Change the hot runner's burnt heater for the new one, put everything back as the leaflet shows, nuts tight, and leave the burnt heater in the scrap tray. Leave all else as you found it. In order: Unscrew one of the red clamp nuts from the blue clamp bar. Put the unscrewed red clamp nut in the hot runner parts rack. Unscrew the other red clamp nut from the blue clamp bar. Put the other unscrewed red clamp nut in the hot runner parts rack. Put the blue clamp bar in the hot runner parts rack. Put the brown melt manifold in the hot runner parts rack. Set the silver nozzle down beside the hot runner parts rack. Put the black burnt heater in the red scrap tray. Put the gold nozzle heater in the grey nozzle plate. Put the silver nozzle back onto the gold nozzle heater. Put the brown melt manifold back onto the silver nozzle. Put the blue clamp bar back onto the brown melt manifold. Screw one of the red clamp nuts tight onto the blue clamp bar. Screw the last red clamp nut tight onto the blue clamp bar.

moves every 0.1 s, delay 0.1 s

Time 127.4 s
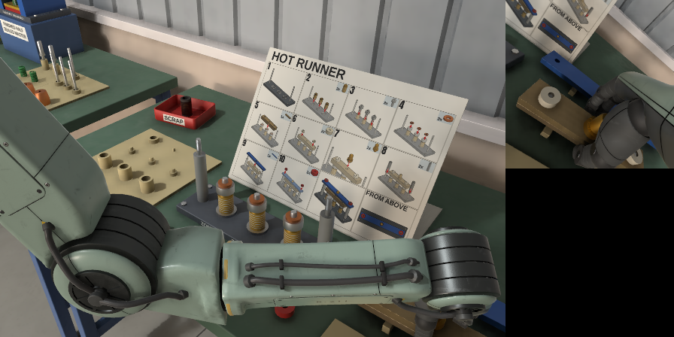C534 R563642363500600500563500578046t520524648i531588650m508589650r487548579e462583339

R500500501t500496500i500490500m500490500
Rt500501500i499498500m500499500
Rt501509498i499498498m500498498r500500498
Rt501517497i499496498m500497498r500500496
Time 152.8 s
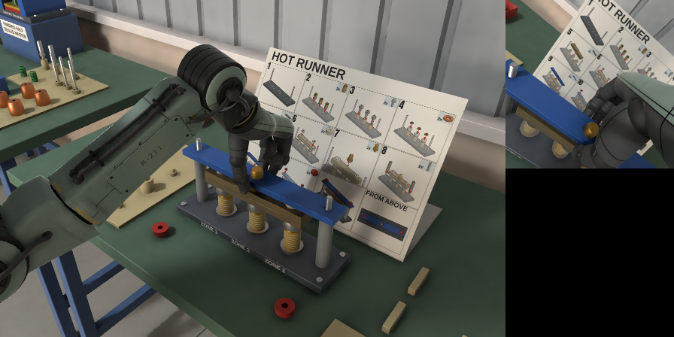C534 R499615421500600501560499580047t520521648i530588650m509587650r486551568e420590346

R500486501i501503500r501499506
R499484501r500499506
R495482500500501500500t499500500m499500500r500499505
R488481499500502500500i500499500
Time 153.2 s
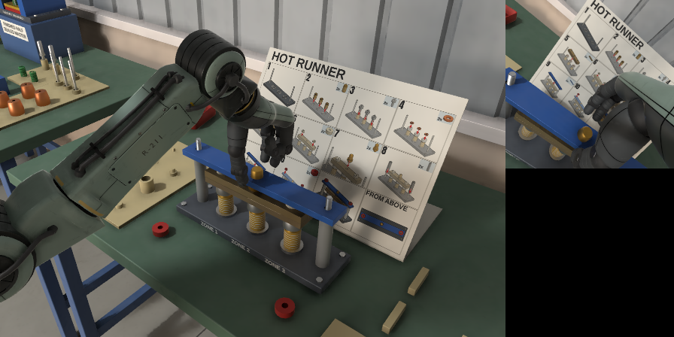C534 R499609421500600501560499580059t520517648i531595650m509595650r487549577e422589348

R476485500500503500500
R465490501500503501500
R455494501499503501500
R449498501499504500500
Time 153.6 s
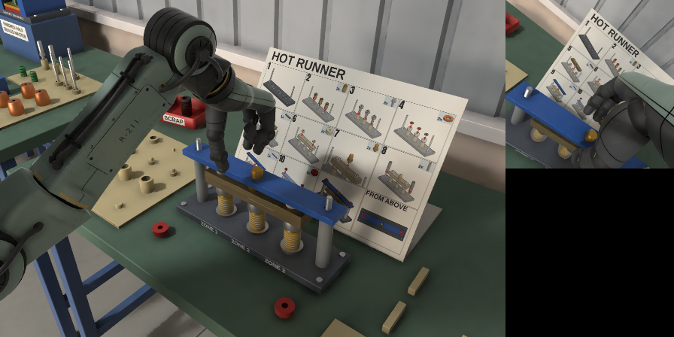C534 R489603421500600501563499577059t519517648i531594650m508595650r487549580e417590345

R450505500500504500500
R455513500500504501500
R463524500500504501500
R469534500500504501500
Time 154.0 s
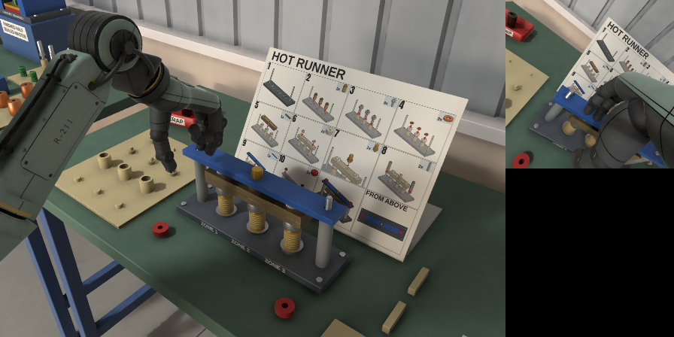C534 R467605421501600500568499573059t519517648i531594650m508595650r487549580e408589333

R475542499500504501500
R480546499500503501500
R484543499500503500500
R488537499501503500500
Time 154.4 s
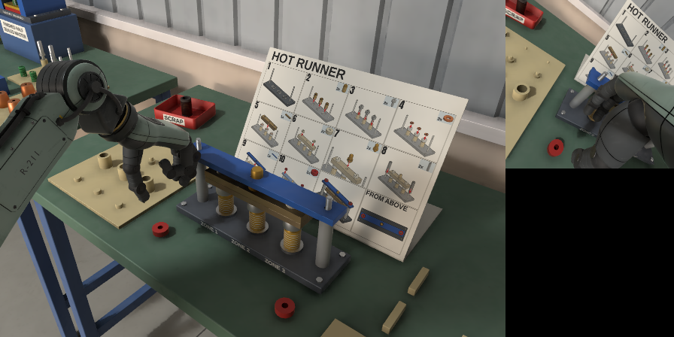C534 R455622421500600500573500569059t519517648i531594650m508595650r487549580e404587321

R492530500501502501500
R495524500500502501500
R498516500
R500510501
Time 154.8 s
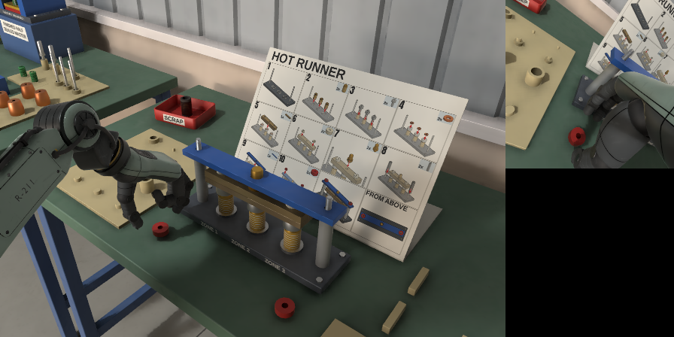C534 R451637421500600500575500566059t519517648i531594650m508595650r487549580e405586316

hold
hold
R500500500
hold
